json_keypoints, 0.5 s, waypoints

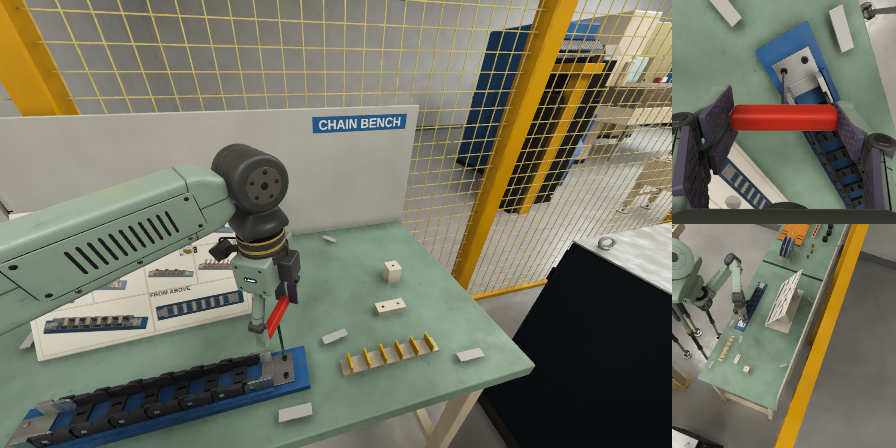R 534 -30 153, 0 0 -100, -83 56 0, 79. Base. Head -20 31. Camera 240 -31 502, 80 -29 -52, -34 -94 0
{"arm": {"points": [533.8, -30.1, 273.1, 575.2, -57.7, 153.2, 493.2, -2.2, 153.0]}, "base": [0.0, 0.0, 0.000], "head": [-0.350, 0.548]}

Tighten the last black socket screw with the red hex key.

{"arm": {"points": [533.5, -30.0, 263.4, 576.5, -43.6, 143.5, 491.2, -15.8, 143.3]}}
